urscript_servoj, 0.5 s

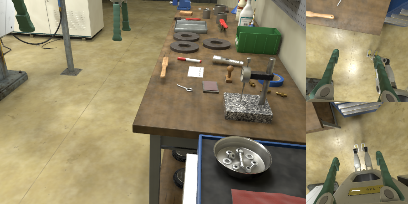R joints 170 0 -87 98 -83 52 -167, 354 28 419, 0 0 -100, 0 -100 0, 124. L joints 10 125 23 106 -81 33 121, 454 534 287, 2 -1 -100, -1 -100 1, 120. Torso joints 465. Camera 728 -476 593, -13 85 -50, 99 16 1
servoj([2.9585, 0.0086, -1.5185, 1.7163, -1.4445, 0.9159, -2.9174]) # right
rq_move(0) # right
servoj([0.1793, 2.1822, 0.3935, 1.8576, -1.4074, 0.5718, 2.1141]) # left
rq_move(8) # left
set_torso([0.465])

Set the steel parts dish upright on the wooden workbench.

servoj([2.9531, 0.0078, -1.5202, 1.7172, -1.4421, 0.9126, -2.9158]) # right
servoj([0.3912, 2.0034, 0.1999, 1.9888, -1.1841, 0.4672, 2.0548]) # left
rq_move(23) # left
set_torso([0.467])
